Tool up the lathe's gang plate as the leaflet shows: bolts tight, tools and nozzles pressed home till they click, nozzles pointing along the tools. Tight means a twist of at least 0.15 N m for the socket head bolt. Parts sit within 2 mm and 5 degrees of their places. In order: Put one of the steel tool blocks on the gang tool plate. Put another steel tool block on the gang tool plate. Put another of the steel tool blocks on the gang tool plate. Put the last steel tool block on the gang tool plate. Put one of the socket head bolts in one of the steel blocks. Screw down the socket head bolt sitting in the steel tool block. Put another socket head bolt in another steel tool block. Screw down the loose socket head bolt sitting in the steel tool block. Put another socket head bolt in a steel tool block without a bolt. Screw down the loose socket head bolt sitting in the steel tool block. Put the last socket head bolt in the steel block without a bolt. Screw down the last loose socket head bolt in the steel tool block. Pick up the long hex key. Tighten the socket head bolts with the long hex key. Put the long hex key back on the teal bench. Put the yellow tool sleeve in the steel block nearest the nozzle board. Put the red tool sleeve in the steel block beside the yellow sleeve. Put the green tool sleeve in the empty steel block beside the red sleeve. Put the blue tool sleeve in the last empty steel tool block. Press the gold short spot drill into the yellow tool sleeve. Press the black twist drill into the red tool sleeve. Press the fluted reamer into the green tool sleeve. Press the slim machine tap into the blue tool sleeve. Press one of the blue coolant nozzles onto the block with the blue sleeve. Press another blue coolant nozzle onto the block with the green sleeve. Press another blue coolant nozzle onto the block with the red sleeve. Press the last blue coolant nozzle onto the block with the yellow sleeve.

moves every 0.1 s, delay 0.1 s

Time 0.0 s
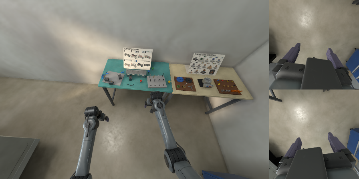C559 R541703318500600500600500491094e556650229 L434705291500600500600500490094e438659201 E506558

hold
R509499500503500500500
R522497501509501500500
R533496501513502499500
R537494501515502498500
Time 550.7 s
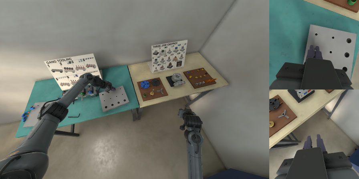C559 R595676306526579556595489471020e568653188 L449694363546587519538500408008e396616282 E515560

L499475500501501501500
L494468498505504504500
L488469494509508507500
L482483488514513512500e467488483
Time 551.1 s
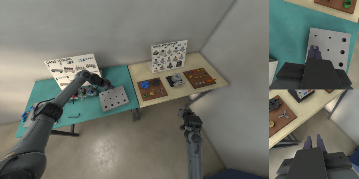C559 R595676306526579556595489471020e568653188 L448683363543587522534507406005e391613281 E515560

L479498486519516515500e465490477
L478504485520517516500
L477504485519518517500
L477503486518518518500
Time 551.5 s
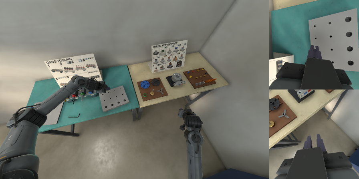C559 R595676306526579556595489471020e568653188 L438681357530588538505538408005e377609272 E515560

L477503486517517519500
L478503486516515520500
L479502487515514519500
L483502489511511516500
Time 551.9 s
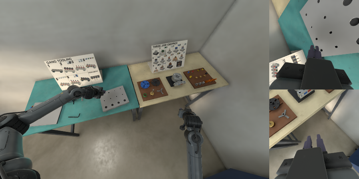C559 R595676306526579556595489471020e568653188 L428683350516583554469556423005e366603263 E515560

L486502491508509514500
L484502490510511517500
L479502487511513522500
L477502485511513525500
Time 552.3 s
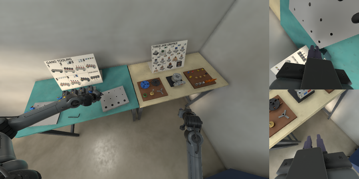C559 R595676306526579556595489471020e568653188 L421683346505576564442555439005e361598257 E515560

L477502485511513527500
L477502485510512528500
L477501485509511528500
L477501485508511528500
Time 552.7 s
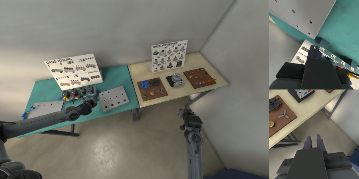C559 R595676306526579556595489471020e568653188 L410684339489564576414532460005e358596253 E515560

L478501486508510527500
L483501494506506520500
L490500503503503511500
L495499507502502505500
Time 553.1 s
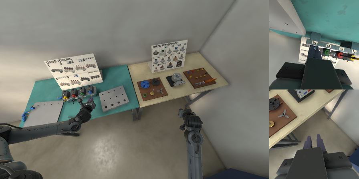C559 R595676306526579556595489471020e568653188 L402684334479552583404504473005e359600252 E515560

L498500504501501502500
L500501501
hold
hold
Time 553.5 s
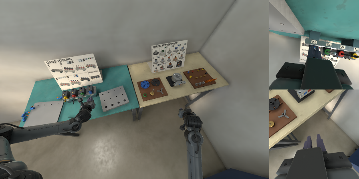C559 R595676306526579556595489471020e568653188 L401685336478550584403501474005e360601252 E515560

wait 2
L499500501
L498499504501500501500
L498499506
L499500505
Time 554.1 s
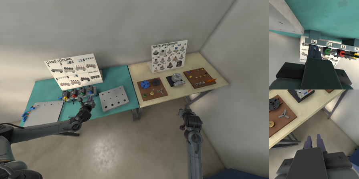C559 R595676306526579556595489471020e568653188 L400684337478549584403500474005e360601252 E515560

L499500505
L499500505
L499500505
L498500506
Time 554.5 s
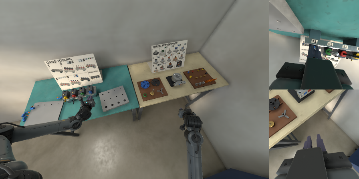C559 R595676306526579556595489471020e568653188 L400684339478549584403500474005e360601252 E515560

L498500508
L500499501
hold
L500500500
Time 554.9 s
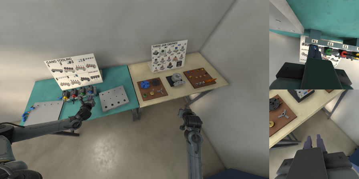C559 R595676306526579556595489471020e568653188 L400684339478549584403500474005e360601253 E515560

hold
hold
hold
L501500496
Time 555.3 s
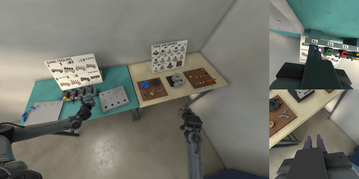C559 R595676306526579556595489471020e568653188 L400684339478549584403500474005e360601252 E515560

L502500492
L501500493
hold
L500500500
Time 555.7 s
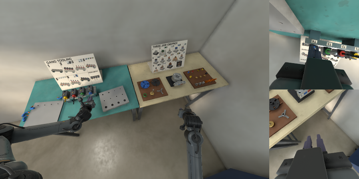C559 R595676306526579556595489471020e568653188 L401684337478549584403500474005e360602252 E515560

hold
hold
hold
hold
L500500501
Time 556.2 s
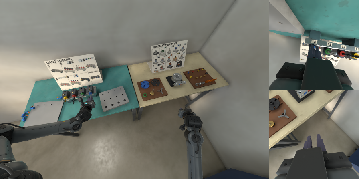C559 R595676306526579556595489471020e568653188 L401684337478549584403500474005e360602252 E515560

L500500503
L499500505
L498500506
L499500506
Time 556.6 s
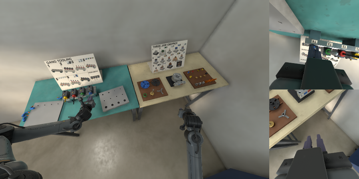C559 R595676306526579556595489471020e568653188 L400684338478549584403500474005e360602252 E515560

L499500506
L498500507
L498500508
L500500500
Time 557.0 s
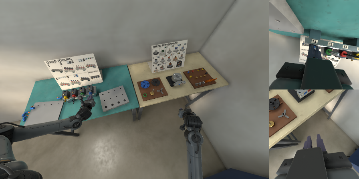C559 R595676306526579556595489471020e568653188 L400684340478549584403500474005e360602253 E515560

hold
hold
hold
hold
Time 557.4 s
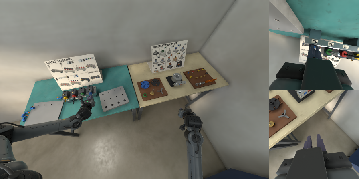C559 R595676306526579556595489471020e568653188 L400684340478549584403500474005e360601252 E515560

hold
L502501495
L503501492
L503500492
L502500495
